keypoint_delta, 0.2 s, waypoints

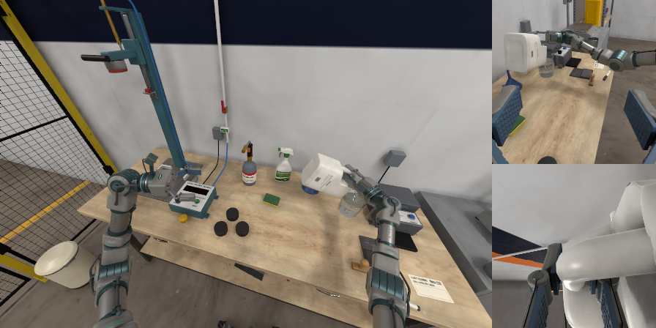R 500 540 615, -45 -16 88, -31 95 1, 23. L -151 376 362, 100 9 5, 4 4 -100, 96. Base. Camera 1719, 0 63 77, 100 0 0

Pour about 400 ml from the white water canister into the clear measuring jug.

R494491501489530501505488500 L499500499501499500501499500 B500500500
